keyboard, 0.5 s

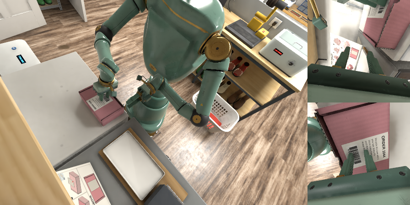R -115 704 413, -13 98 -12, -73 -17 -67, 27. L 20 669 369, -72 20 -66, 15 98 13, 45. Base. Camera 785, 19 85 50, 98 -22 0

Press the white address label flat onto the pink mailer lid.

R> a5 r43 w6 z28
